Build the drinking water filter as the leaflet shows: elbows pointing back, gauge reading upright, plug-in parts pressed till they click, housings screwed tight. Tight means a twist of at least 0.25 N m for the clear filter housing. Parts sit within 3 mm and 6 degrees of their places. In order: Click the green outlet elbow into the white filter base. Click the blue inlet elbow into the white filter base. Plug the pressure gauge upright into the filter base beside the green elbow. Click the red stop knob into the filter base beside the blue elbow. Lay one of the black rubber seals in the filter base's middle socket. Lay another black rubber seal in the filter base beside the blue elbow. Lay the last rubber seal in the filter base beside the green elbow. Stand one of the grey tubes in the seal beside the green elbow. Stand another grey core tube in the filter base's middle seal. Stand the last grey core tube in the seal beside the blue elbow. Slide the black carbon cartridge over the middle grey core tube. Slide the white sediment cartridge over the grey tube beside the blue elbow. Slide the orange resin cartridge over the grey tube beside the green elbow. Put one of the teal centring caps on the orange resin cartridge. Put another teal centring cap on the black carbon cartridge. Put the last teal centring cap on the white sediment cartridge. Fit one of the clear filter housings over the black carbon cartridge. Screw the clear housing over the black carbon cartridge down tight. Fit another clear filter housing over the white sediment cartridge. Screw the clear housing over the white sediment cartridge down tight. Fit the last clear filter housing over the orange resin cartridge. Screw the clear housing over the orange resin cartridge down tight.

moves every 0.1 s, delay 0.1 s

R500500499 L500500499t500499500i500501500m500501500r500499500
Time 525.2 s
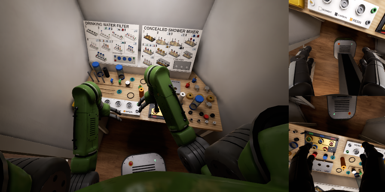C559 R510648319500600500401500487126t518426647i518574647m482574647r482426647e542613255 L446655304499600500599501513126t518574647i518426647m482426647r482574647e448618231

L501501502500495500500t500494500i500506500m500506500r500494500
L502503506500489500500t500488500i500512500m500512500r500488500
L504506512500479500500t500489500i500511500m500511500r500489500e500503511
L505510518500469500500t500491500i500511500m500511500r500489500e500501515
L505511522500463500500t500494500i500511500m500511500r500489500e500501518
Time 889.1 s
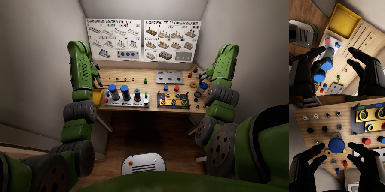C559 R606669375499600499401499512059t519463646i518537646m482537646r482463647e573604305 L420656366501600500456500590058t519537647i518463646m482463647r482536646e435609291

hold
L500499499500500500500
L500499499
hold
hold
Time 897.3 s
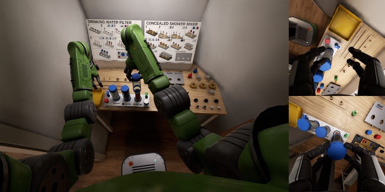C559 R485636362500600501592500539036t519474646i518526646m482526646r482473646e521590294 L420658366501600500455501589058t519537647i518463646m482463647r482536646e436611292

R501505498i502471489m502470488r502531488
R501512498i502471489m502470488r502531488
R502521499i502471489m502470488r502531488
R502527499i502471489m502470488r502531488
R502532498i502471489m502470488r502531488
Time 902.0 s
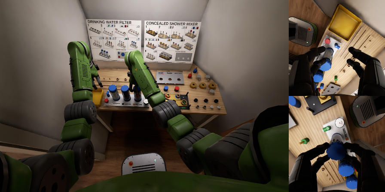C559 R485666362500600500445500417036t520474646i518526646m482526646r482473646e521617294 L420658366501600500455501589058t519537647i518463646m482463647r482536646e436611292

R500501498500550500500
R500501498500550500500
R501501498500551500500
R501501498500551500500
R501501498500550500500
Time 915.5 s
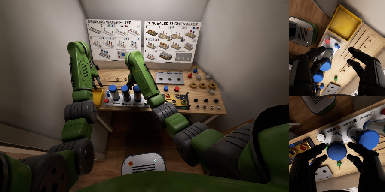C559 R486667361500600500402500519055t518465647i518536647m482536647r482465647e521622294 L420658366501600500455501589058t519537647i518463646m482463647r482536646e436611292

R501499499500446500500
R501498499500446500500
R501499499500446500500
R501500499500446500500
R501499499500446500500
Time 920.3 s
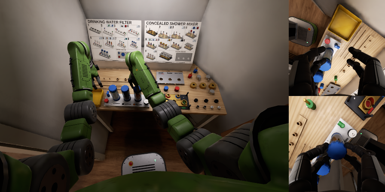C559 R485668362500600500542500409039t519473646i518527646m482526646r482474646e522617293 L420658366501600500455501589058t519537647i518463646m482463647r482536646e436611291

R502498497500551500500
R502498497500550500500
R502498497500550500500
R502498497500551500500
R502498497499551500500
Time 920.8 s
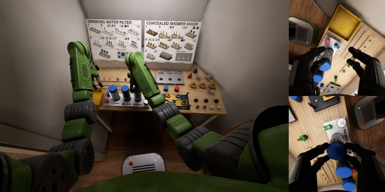C559 R486668361500600500452500412039t519473646i518527646m482526646r482474646e522620293 L420658366501600499455501589058t519537647i518463646m482463647r482536646e436611291

R501499497499550500500
R501499497500550500500
R501499496500550500500
R501499497499550500500
R501499497499551500500
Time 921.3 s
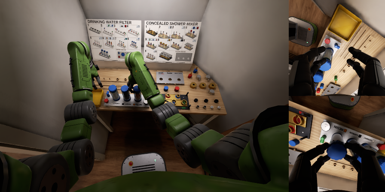C559 R486668361500600500401500485039t519473646i518527646m482526646r482474646e521622294 L420658366501600500455501589058t519537647i518463646m482463647r482536646e436611291

R501498496500551500500
R500498496500550500500
R500499497500550501500
R500499497500550501500
R500499497500550500500
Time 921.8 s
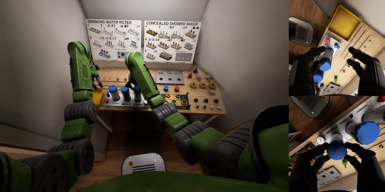C559 R485668361500600501429499570039t519473646i518528646m482526646r482474646e521624294 L420658366501600500455501589058t519537647i518463646m482463647r482536646e436611291

R500499497500551500500
R500499497500545501500
R500499497500535501500i501469488m501472489r501529489
R499499497500522500500
R499498498500510500500i501469488m501472489r501529489
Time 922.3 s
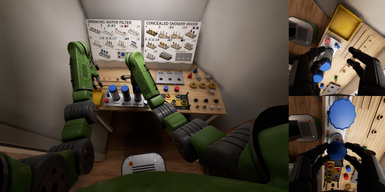C559 R485668361500600501498499600039t519473646i518528646m482526646r482474646e520625295 L420658366501600500455501589058t519537647i518463646m482463647r482536646e436611291

Ri501469488m501472489r501529489
Ri501469488m501472489r501529489
Ri501469488m501472489r501529489
Ri501469488m501472489r501529489
Ri501469488m501472489r501529489
Ri501469488m502472489r502529489
Ri502469488m502472489r502529489
Rt499511497i501484496m501485496r501515496
Rt500501500i500499500m500499500r500501500
Rt500499500i500501500m500501500r500499500
R500499498t500499500i500501500m500501500r500499500
Rt500498500i500501500m500501500r500498500
Rt500497500i500502500m500501500r500498500
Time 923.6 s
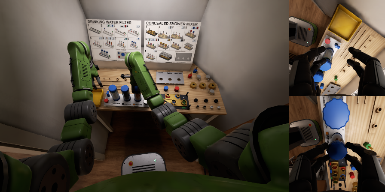C559 R485668361500600501503499600044t519471646i518531647m482529646r482472646e520625295 L420658366501600500455501589058t519537647i518463646m482463647r482536646e436611292

Rt500494500i500505500m500506500r500493500
Rm500507500
Ri500503500m500507500
Rt499499500m500502500
R501499499500494500500
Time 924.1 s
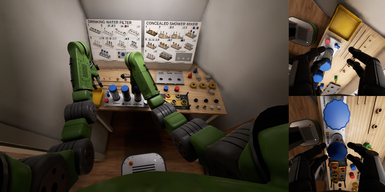C559 R485668361500600500503500600054t519465646i518535647m482536646r482465646e521625295 L420658366501600500455501589058t519537647i518463646m482463647r482536646e436611292

R501499499500484500500m500499500
R501499499500472500500
R501499498500459500500
R501499498500451500500
R501498499500449500500
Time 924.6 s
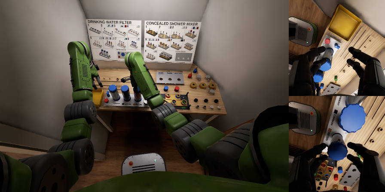C559 R485668361500600500448500585054t518465646i518535647m482536646r482465646e521624295 L420658366501600500455501589058t519537647i518463646m482463647r482536646e436611292

R501499499500449500500
R501499499500449500500
R501499499500449500500
R501499499500449500500
R501499499500449500500
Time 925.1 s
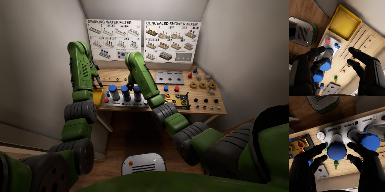C559 R486668361500600500400500508054t518465646i518535647m482536646r482465646e521622294 L420658366501600500455501589058t519537647i518463646m482463647r482536646e436611292

R501499498500449500500
R501499498500449500500
R501499499500449500500
R501499499500449500500
R501499499500449500500
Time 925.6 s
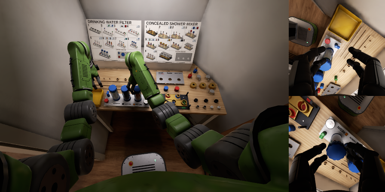C559 R485668361500600499435499424054t518465646i518535647m482536646r482465646e521620294 L420658366501600500455501589058t519537647i518463646m482463647r482536646e436611292

R501499499500449500500
R501499499500449500500
R501499499500454500500e500491500 Le500500502
R501499499500464500500
R501499499501478500500
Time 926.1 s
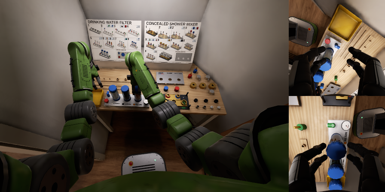C559 R485668362500600499513499401054t518465646i518535647m482536646r482465646e521618294 L420659366501600500455501589058t519537647i518463646m482463647r482536646e436612292

R501500498500490500500
hold
hold
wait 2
Rt500505500i500494500m500495500r500505500
Rt500510500i500489500m500489500r500511500
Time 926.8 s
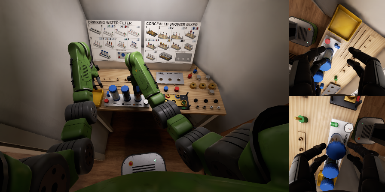C559 R485669362501600499522499402052t518466646i518534647m482535646r482466646e521618294 L420659366501600500455501589058t519537647i518463646m482463647r482536646e436612292

Rt500511500i500489500m500488500r500512500
Rt500502499i500497499m500497499r500503499
Rt500509497i500486495m500488496r500514496
Rt500518494i500474490m500476491r500526491
Rt500522492i500471488m500472489r500530488
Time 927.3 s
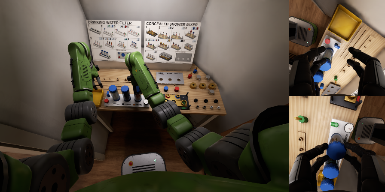C559 R485669362501600499522499402038t519472646i518526646m482525645r482473646e521618294 L420659366501600500455501589058t519537647i518463646m482463647r482536646e436612291

Rt500521493i500472489m500474490
Rr500529489
hold
R501498498500506500500
R501498498500515500500
R501498498500526500500
R502498498501537500500
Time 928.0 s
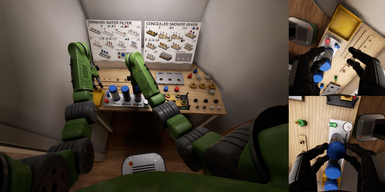C559 R485669361500600499502499400038t519472646i518526645m482525645r482473646e521618294 L420659366501600500455501589058t519537647i518463646m482463647r482536646e436612291

R502498498501545500500
R502499498500548500500
R502499498500548501500
R502499498500547500500
R502499498500547500500
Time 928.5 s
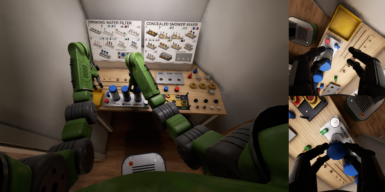C559 R486669361500600500427500432038t519472646i518526645m482526645r482473646e521621294 L420659366501600500455501589058t519537647i518463646m482463647r482536646e436612291

R502499497500548500500
R502499497500548500500
R502499497500548500500
R502499497500548500500
R502499497500548500500
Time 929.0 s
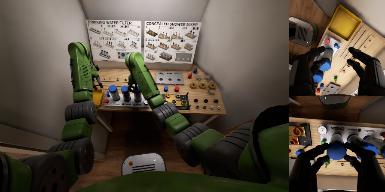C559 R486669361500600500401500511038t519473646i518526645m482526645r482473646e521623294 L420659366501600499455501589058t519537647i518463646m482463647r482536646e436612291

R502499496500547500500
R502499496500547500500
R501498496500547500500
R501498497500548500500
R501498497500543500500
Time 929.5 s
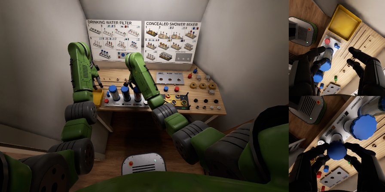C559 R486669361500600500443500582038t519473646i518527645m482526645r482474646e521624294 L420659366501600499455501589058t519537647i518463646m482463647r482536646e436612291

R501498497500533500500
R501498497500521500500
R501498497500511500500
hold
hold
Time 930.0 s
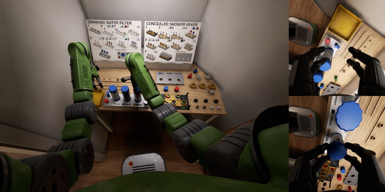C559 R485669361500600500473500596038t518473646i518527646m482527645r482474646e521625294 L420659366501600499455501589058t519537647i518463646m482463647r482536646e436612291

hold
hold
R501498497500507500500
R501498497500511500500
R501498497500509500500
hold
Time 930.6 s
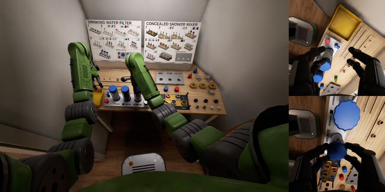C559 R485669361500600501479499598038t518473646i518527646m482527645r482474646e521625294 L420659366501600499455501589058t519537647i518463646m482463647r482536646e436612291

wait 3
Rt500510497i500485496m500485496r500514496
Rt499500500i500499500m500499500r500501500
Rt500499500i500501500m500501500r500499500
Rt500498500i500501500m500501500r500498500
Rt501498500i500501500r500498500
Rt500497500i500501500m500501500r500498500
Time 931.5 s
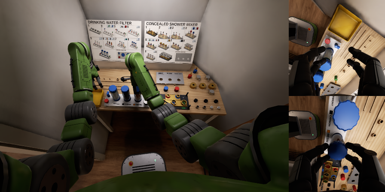C559 R485669361500600501481499598043t518471646i518530646m482531646r482472646e521625294 L420659366501600500455501589058t519537647i518463646m482463647r482536646e436612292

Rt500493500i500507500m500505500r500491500
Ri500508500m500507500r500491500
R501499499i500507500
Rt500498501i500502501m500502501
Rr500499501
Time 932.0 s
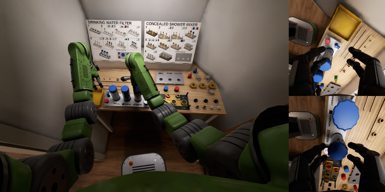C559 R485669361500600500482500598059t518464646i518538646m482538646r482463646e521625295 L420659366501600500455501589058t519537647i518463646m482463647r482536646e436612292

Ri500499500
R501496499
R501490499
R504482498
R509475497
R519475495
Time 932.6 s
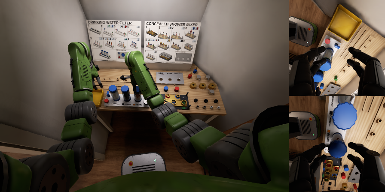C559 R486664361500600501482499598058t518463647i518537646m482537647r482462647e521623295 L420659366501600500455501589058t519537647i518463646m482463647r482536646e436612292

R533480493
R542486492
R542491491
R534495492
R523497494
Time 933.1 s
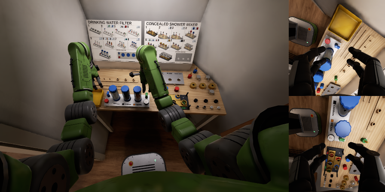C559 R503656358499600501482499598058t518463647i518537646m482537647r482462647e530622290 L420659366501600500455501589058t519537647i518463646m482463647r482536646e436612292

R513498496
hold
hold
hold
hold
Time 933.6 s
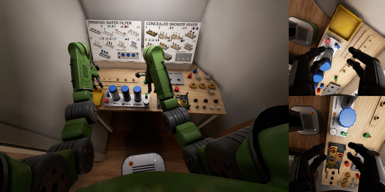C559 R508655357500600501482499598058t518463647i518537646m482537647r482462647e532621289 L420659366501600500455501589058t519537647i518463646m482463647r482536646e436612292

hold
hold
hold
hold
hold
